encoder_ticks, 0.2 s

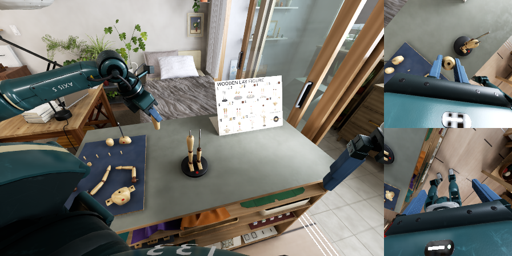R joints 95 37 -60 121 -69 115 -90, 326 -133 363, 0 0 -100, 0 -100 0, 110. L joints 85 92 -74 122 -91 75 16, 413 385 275, 42 -10 -90, -26 -97 -1, 28. Torso joints 492. Base. Head 31 38. Camera 103 45 572, 67 41 -62, 52 -86 0
3124,2469,1360,3424,1266,3357,1021,110,3013,3089,1210,3431,1007,2902,2229,28,492,0,0,2048,2403,2485

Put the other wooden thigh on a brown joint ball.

3124,2470,1360,3424,1266,3357,1020,110,3025,2976,1239,3418,1005,2949,2261,22,492,0,0,2048,2403,2485
